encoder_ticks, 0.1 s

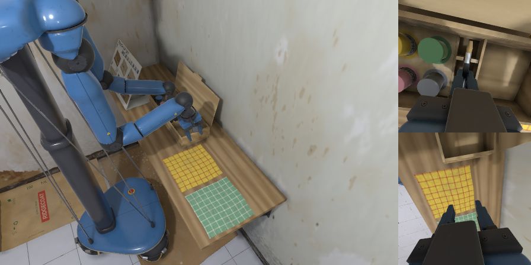R joints -6 -3 110 0 -96 -91, 442 -177 993, 20 2 -98, 97 12 20, 50. L joints -15 3 78 -4 -71 23, 464 125 853, 20 2 -98, 12 -99 0, 12. Torso joints 845. Base. Camera 117 -1011 1900, 27 65 -71, 92 -39 -1
1984,2017,3301,2051,950,1008,50,1874,2086,2934,1999,1236,2312,12,845,0,0,2048

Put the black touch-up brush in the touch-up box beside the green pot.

1984,2017,3301,2051,950,1008,50,1874,2084,2938,2000,1236,2306,23,845,0,0,2048
